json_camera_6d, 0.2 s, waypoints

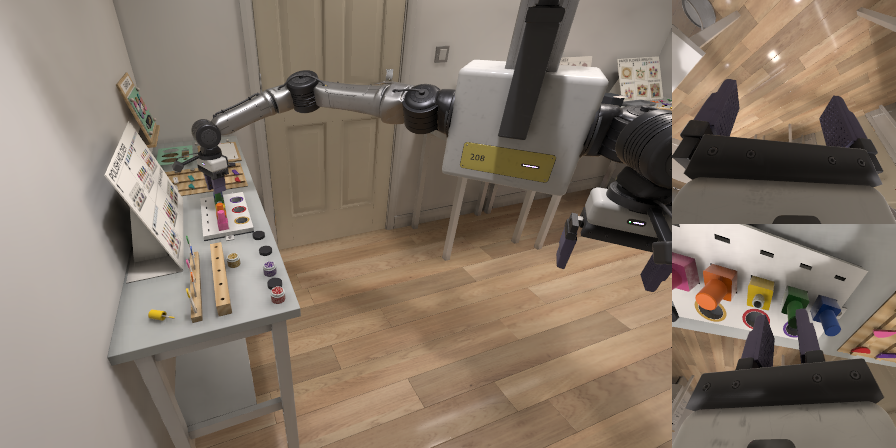R -384 -120 1136, -1 85 53, -73 -37 58, 28. L 381 59 500, 0 85 53, -89 -25 39, 94. Base. Camera 601, 0 -85 -53
{"right": {"position": [-0.384, -0.120, 1.136], "rotation": [-0.687, 0.382, -0.618, -0.727, -0.368, 0.580], "gripper": 0.028}, "left": {"position": [0.381, 0.059, 0.500], "rotation": [-0.459, 0.474, -0.751, -0.888, -0.246, 0.388], "gripper": 0.094}, "base": [0.000, 0.000, 0.000]}

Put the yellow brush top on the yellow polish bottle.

{"right": {"position": [-0.374, -0.117, 1.103], "rotation": [-0.468, 0.474, -0.746, -0.884, -0.249, 0.396], "gripper": 0.028}, "left": {"position": [0.381, 0.059, 0.500], "rotation": [-0.459, 0.474, -0.751, -0.888, -0.246, 0.388], "gripper": 0.094}, "base": [0.000, 0.000, 0.000]}
